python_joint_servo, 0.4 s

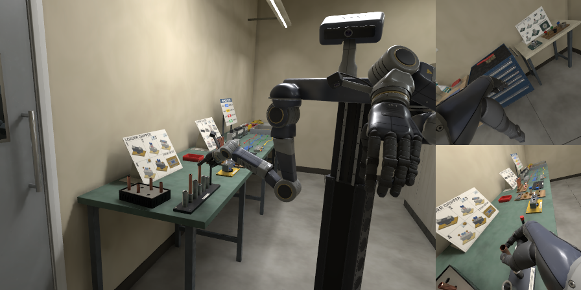R joints 87 -5 -14 115 -32 -56 100, 142 -638 184, 41 -70 -59, -87 -50 0, 4, tips 16 33 124, 16 59 126, 6 45 63, -10 42 56, -22 41 51. L joints 57 95 -62 105 63 -98 69, 516 269 415, 13 -5 -99, -89 -45 -9, 96, tips 15 12 123, 21 -106 124, 4 -106 125, -13 -107 122, -28 -104 102. Torso joints 667. Base. Camera 1027 432 561, -67 -72 -20, -73 68 3
right.servo_j([1.515, -0.083, -0.238, 2.009, -0.565, -0.979, 1.747])
right.gripper.move(0.004)
right.move_thumb(0.016, 0.033, 0.124)
right.move_index(0.016, 0.059, 0.126)
right.move_middle(0.006, 0.045, 0.063)
right.move_ring(-0.010, 0.042, 0.056)
right.move_little(-0.022, 0.041, 0.051)
left.servo_j([0.987, 1.665, -1.086, 1.832, 1.093, -1.702, 1.205])
left.gripper.move(0.096)
left.move_thumb(0.015, 0.012, 0.123)
left.move_index(0.021, -0.106, 0.124)
left.move_middle(0.004, -0.106, 0.125)
left.move_ring(-0.013, -0.107, 0.122)
left.move_little(-0.028, -0.104, 0.102)
torso.move(0.667)
base.move(0.000, 0.000, 0.000)

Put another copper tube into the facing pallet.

right.servo_j([1.514, -0.098, -0.233, 1.986, -0.577, -0.944, 1.766])
right.gripper.move(0.000)
right.move_thumb(0.017, 0.043, 0.122)
right.move_index(0.017, 0.049, 0.123)
right.move_middle(0.006, 0.044, 0.063)
right.move_ring(-0.011, 0.042, 0.056)
right.move_little(-0.021, 0.041, 0.051)
